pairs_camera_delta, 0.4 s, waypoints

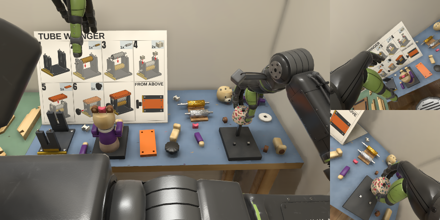R 225 2 693, 0 78 62, -17 -61 77, 46, tips 16 14 124, 24 75 125, 6 75 125, -10 43 56, -22 42 51. L -158 -142 475, 0 78 62, 4 62 -78, 96, tips 15 12 123, 21 -106 124, 4 -106 125, -13 -107 122, -28 -104 102. Camera 546, 0 -78 -62

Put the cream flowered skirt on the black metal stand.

R: position x=+1 y=+7 z=+5 rotation rx=-0.2 ry=+0.0 rz=+0.0 grip=-14 thumb thumb_x=+0 thumb_y=+23 thumb_z=-4 index index_x=-1 index_y=-11 index_z=-2 middle middle_x=+0 middle_y=-11 middle_z=-3 ring ring_x=+0 ring_y=+0 ring_z=+0 little little_x=+1 little_y=-1 little_z=+1 | L: position x=+0 y=+0 z=+0 rotation rx=+0.0 ry=+0.0 rz=+0.0
